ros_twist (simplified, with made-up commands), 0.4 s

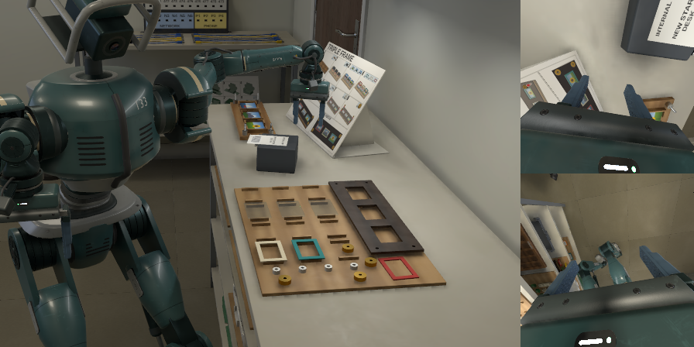R 320 -272 940, 0 0 -100, -44 -90 0, 110. L -25 701 904, 0 0 -100, -78 -62 0, 65. Base. Camera 1317 -582 1513, -71 58 -39, 63 78 3

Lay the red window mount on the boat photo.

right_twist: {linear: {x: 0.000, y: 0.000, z: 0.000}, angular: {x: 0.00, y: 0.00, z: 0.00}}
right_gripper: {position: 0.110}
left_twist: {linear: {x: 0.179, y: -0.087, z: 0.059}, angular: {x: 0.01, y: -0.01, z: 0.13}}
left_gripper: {position: 0.072}
cmd_vel: {linear: {x: 0.000, y: 0.000}, angular: {z: 0.000}}
